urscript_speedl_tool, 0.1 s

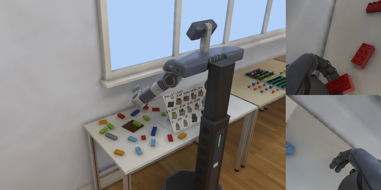R 578 974 2003, 0 100 0, -58 0 81, 52, tips 14 14 124, 24 81 125, 6 80 125, -10 40 66, -21 39 59. L 4 1088 1917, 0 100 0, -41 0 -91, 26, tips 15 -24 124, 24 -64 125, 6 -67 125, -10 -40 63, -21 -39 57. Base. Camera 1917, 0 46 89, 100 1 0

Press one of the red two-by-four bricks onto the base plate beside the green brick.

speedl(in_tool([0.004, -0.002, -0.002, 0.00, 0.00, 0.00]), a=5) # right
rq_move(117) # right
set_thumb([0.000, 0.000, 0.000]) # right
set_index([0.000, 0.000, 0.000]) # right
set_middle([0.000, 0.000, 0.000]) # right
set_ring([0.000, 0.000, 0.000]) # right
set_little([0.000, 0.000, 0.000]) # right
speedl(in_tool([0.068, 0.116, -0.044, -0.03, 0.00, -0.99]), a=5) # left
rq_move(226) # left
set_thumb([0.000, 0.000, 0.000]) # left
set_index([-0.001, 0.010, -0.004]) # left
set_middle([0.000, 0.000, 0.000]) # left
set_ring([0.000, 0.000, 0.000]) # left
set_little([0.000, 0.000, 0.000]) # left
set_base([0.000, 0.000, 0.00])
